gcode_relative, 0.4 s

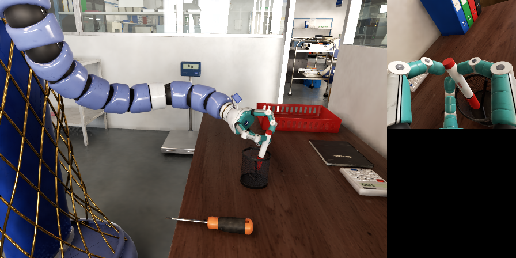R 773 -144 148, 69 -69 -23, -51 -23 -83, 19, tips 0 -19 131, 16 9 133, -15 5 131. Camera 630 -849 427, -9 93 -35, 99 10 1

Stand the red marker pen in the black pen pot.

G91 G1 X-0.8 Y0.9 Z5.5 A0.0 B0.0 C0.0 S26.4
M100 (thumb) 0.0 -7.4 2.5
M100 (index) 11.7 7.0 4.5
M100 (middle) -10.5 1.9 3.5
